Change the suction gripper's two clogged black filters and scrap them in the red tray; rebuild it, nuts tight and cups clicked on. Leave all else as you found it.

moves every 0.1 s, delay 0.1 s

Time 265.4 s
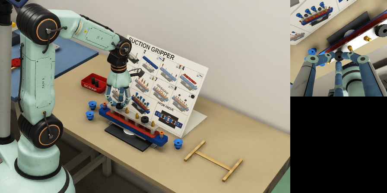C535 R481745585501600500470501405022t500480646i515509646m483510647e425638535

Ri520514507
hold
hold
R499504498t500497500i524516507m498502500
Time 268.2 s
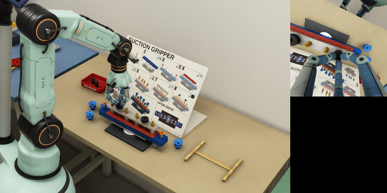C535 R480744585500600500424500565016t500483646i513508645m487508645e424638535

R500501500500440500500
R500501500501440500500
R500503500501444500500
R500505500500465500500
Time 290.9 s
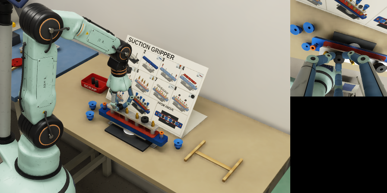C535 R480749585500600500561500421021t500482646i516509646m483509646e426638537

R500499499500514500500
R500499500500528500500
R500499500500534500500
R500499500500532500500i462485471m533477472
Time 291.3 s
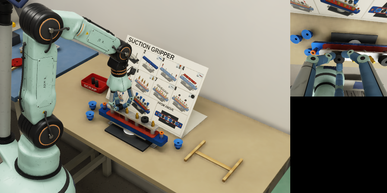C535 R480749585500600500531500405021t500483645i519504646m486513645e426638537

R501499500500520500500t500527483i460488471m530474472
R501499500500508500500
Ri459490471m528472473
Ri458491471m528471473
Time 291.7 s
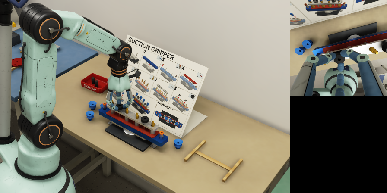C535 R480749585500600500513500401021t500483645i519503646m488514645e426638537

R501499500500499500500t500521489i466490478m525479480
R501499500500495500500t500507497i488497495m509491495
R500499500500489500500t500499500i501500500m500501500
R500498500500481500500t500498500i503501500m499502500
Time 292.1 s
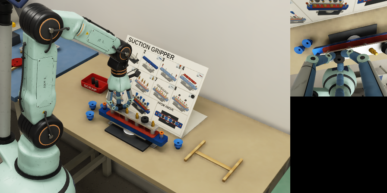C535 R480749585500600500519500402022t500482645i519504646m486514646e426638537

R500498500500474500500
R500499500500472500500
R500501500500474500500t500498501i493504501m497495501
R501501500500484500500i493504501
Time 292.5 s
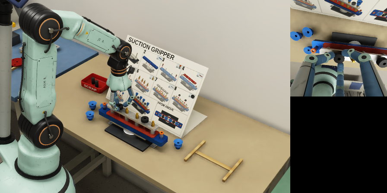C535 R480748585500600500557500418028t500479646i521506646m483515646e426638536

Ri497504500m499496500
Rt500511495i485494492m515489492
R499501500500500500500t500523488i473485481m529482481
Rt500529482i465481471m536478470
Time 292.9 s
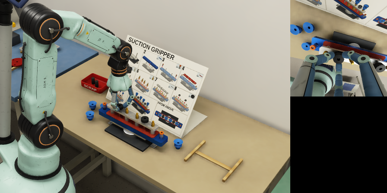C535 R481748585500600500561500421024t500480646i517509646m482511646e426638537

R500500500500502500500m535479471
R500499500500515500500t500527484m534480473
R500499500500528500500
R500499500500533500500
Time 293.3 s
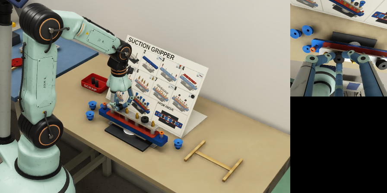C535 R480749585500600500549500413022t500482645i518507645m485512645e426638537

R500499500500532500500t500526484i464485472m531477473
R500499500500521500500i463488473m529474473
Rt500523486i464492476m525473476
Rt500518490i468497482m518474483
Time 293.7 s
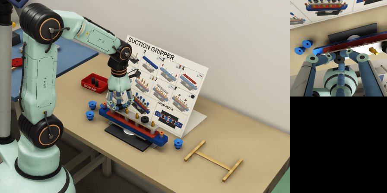C535 R480749585500600500513500401021t500483644i519501644m489516645e426638537

Rt500521488i465496479m521472479
Rt501524486i462495475m524469475
Rt501525485i460494473m525468473
R499498499t501525485i460495473
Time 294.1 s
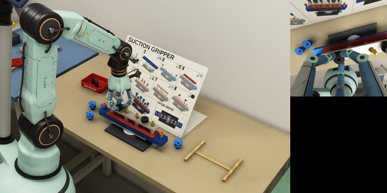C535 R481749585500600500514500401021t500483644i518502645m488516645e426638537

R499497499t501525485m525468473
Rt501525485i460496473m525467473
hold
Rt501525485i459497473m525466472
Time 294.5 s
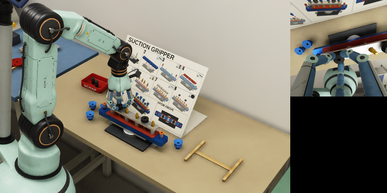C535 R481749585500600500514500401020t500483644i518503645m487515645e426638537

hold
R499500500500500500500t501525485i459497473m525466472
Rt501525484
Rt501525485i460497473
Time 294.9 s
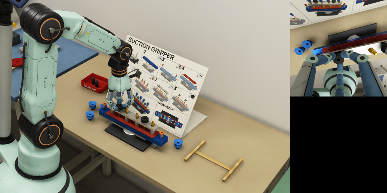C535 R481749585500600500514500401020t500483644i517505645m485513646e426638537

Rt501525485m527467471
R498499499500499500500t501516492i473496485m521478484
R498498499500493500500t500503499i495499499m504496499
R497497499500490500500t500498500i502500500m500502500
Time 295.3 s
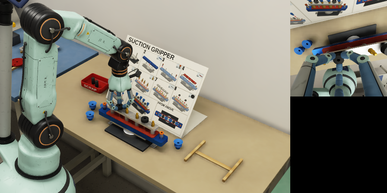C535 R481749585500600500517500401021t500482645i516506645m483512646e426638537

R497496499
R498496499
hold
hold
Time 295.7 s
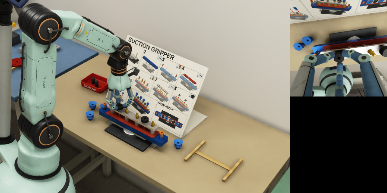C535 R480747585500600500524500403027t500479645i520507646m483514646e426638536

Rt500502499i497499499
hold
Ri496499498
Rt500499499i499500498m497502500
R499491500500498500500t500491500i505506499m492503500
R498479501500495500500t500488501i507509500m491502500
R495472505500484500500t500491502i507508502
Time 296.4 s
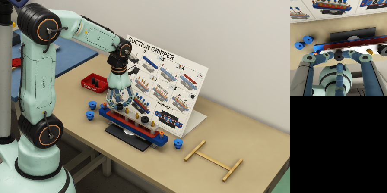C535 R480745585500600500526500403034t500475645i521509644m479516646e425638535

R491472509500472500500t500497502m496500501
R487480514500460501500t500500501
R483489517500451501500
R482499518500447501500m500499500
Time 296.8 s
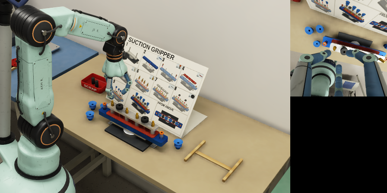C535 R475734590500600500575500434046t500469647i527515646m473516647e422637531

R482505518500445500500
R483510518501445501500
R482513518501445501500
R482516518501446501500
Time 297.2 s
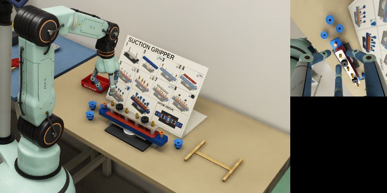C535 R468737597500600500600500500046t500469647i527515646m473516647e424637532

R482517518500446501500
R483519518500445500500
R483521518501446501500
R482524517501446501500
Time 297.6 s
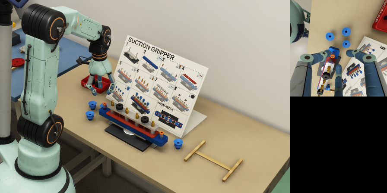C535 R460745605501600499568500573046t500469647i527515646m473515647e428638537

R482526518501445501500
R483527518501447501500
R484529517500449500500
R487527512500461500500
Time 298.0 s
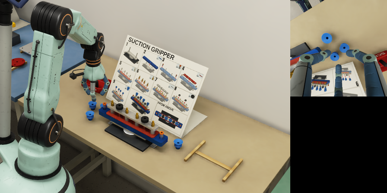C535 R453757613500600500494500600046t500469647i527515646m473515647e432640547

R491523508501474501500
R496513504501488501500
R499504501501496500500
hold
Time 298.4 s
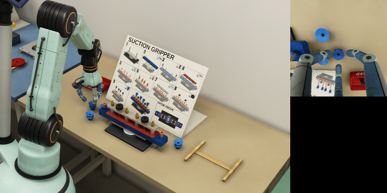C535 R449765616500600500461500592046t500469647i527515646m473515647e434643555

R500500499
hold
R501502500
R501503501
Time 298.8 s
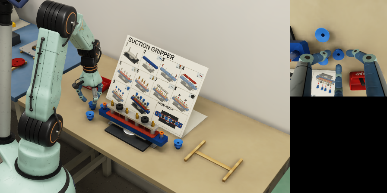C535 R449765616500600500461500592046t500469647i527515646m473515647e434642555

R501508501
R501513501
R500516500
R500515500
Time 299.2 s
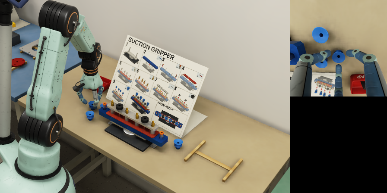C535 R450769616500600500461500592046t500469647i527515646m473515647e435643557

R500509500
R500503500
hold
Rt500504500i497499500m503498500
Rt500512500i490494500m510494500
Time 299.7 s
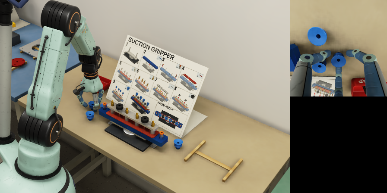C535 R450772616500600500461500592046t500469647i527515646m473515647e436645560

hold
Rt500503499i496498499m505497499
Rt500503500i498499500m503499500
Rt500504499i496497499m505497498
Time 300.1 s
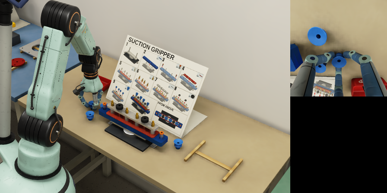C535 R450772616500600500461500592027t500479647i519511647m481511647e436645560

Rt500510497i489494496m511494495
Rt500513494i483490491m516490491
Rt500513494
Ri485491492m515492492
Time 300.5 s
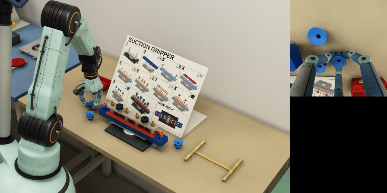C535 R450772616500600500461500592022t500481646i517510646m483509646e436645560

hold
hold
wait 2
R500501500
hold
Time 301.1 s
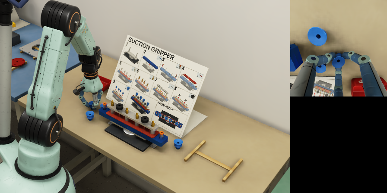C535 R450772616500600501461500592020t500483646i516510645m484509645e436645560

R501501500
hold
hold
R500488500
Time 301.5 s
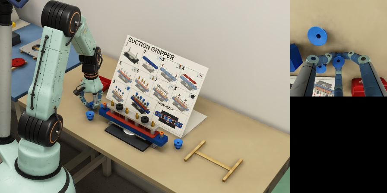C535 R450773616500600500461500592020t500483646i516510645m484509645e437645561

R501475498
R504463495
R509455491t500510495i488492493m514494493
R515454484
